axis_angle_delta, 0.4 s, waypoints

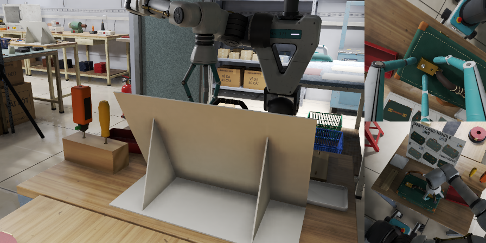R 400 -184 911, 0 0 -100, -5 100 0, 46, tips 0 -29 200, 26 14 199, -26 14 199. Camera 1371 243 1222, -84 -43 -32, -46 89 1

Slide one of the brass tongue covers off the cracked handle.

position: 0.0 0.1 0.0; gripper: 3.7; thumb: 0.0 0.5 0.0; index: -0.4 -0.2 0.0; middle: 0.4 -0.2 0.0
